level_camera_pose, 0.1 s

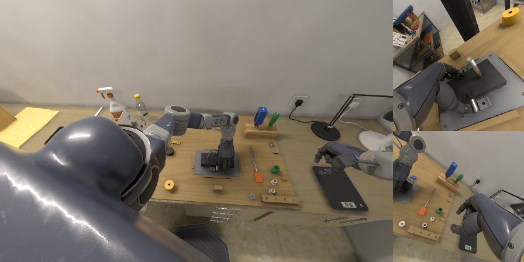R 410 433 212, 0 100 0, 17 0 99, 17, tips 15 24 125, 15 69 126, 6 43 74, -10 40 66, -22 40 59. L 129 703 383, -8 100 2, 3 -1 100, 95, tips 15 6 124, 21 -104 125, 4 -103 125, -13 -99 122, -27 -96 107. Base. Head 40 50. Camera 758, 0 77 64, 100 0 0
R602608303500600500517500599017t500500500i500500500m500500500r500500500l500500500 L532676346492600502503499600095t500500500i500500500m500500500r500500500l500500500 B500500500 E500500

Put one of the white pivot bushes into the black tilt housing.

R602610303501600500515500599022t500496500i500504500 L532674346492600502503498600092t500499500i500501500m500504501l499496498
